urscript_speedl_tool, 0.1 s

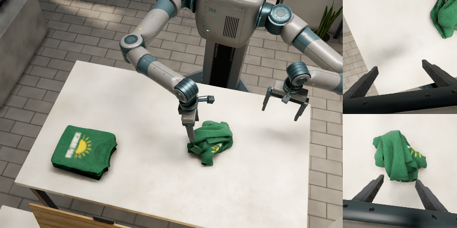R 101 1287 772, 17 99 -4, -17 -1 -98, 92. L 469 1267 843, 0 100 0, -93 0 37, 128. Base. Camera 1405, 0 84 55, 100 0 0

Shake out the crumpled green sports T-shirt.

speedl(in_tool([0.032, 0.011, 0.098, 0.08, -0.12, -0.23]), a=5) # right
rq_move(72) # right
speedl(in_tool([0.000, 0.000, 0.000, 0.00, 0.00, 0.00]), a=5) # left
rq_move(0) # left
set_base([0.000, 0.000, 0.00])
